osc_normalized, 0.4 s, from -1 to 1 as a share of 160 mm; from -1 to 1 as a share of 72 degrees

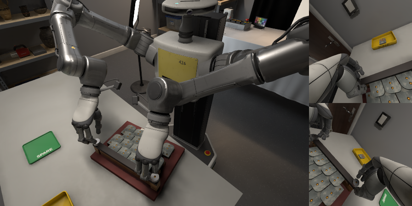R 596 -30 104, 0 0 -100, 94 35 0, 25, tips 15 30 134, 26 71 136, 6 72 136, -11 43 72. L 570 198 101, 1 -1 -100, -94 -35 -1, 28, tips 15 -28 134, 25 -73 135, 7 -73 135, -11 -44 71. Base. Camera 771 408 589, -58 -50 -64, -63 78 -4

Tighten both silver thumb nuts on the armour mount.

[0.023, 0.173, -0.031, 0.001, 0.004, -0.177, 0.35, -0.001, -0.014, 0.000, 0.000, 0.014, 0.000, 0.000, 0.010, 0.000, 0.000, 0.000, 0.000, 0.048, 0.043, -0.032, -0.005, -0.004, -0.175, 0.34, -0.001, 0.009, 0.000, 0.000, -0.005, 0.000, 0.000, -0.004, 0.000, 0.000, 0.000, 0.000, 0.000, 0.000, 0.000]
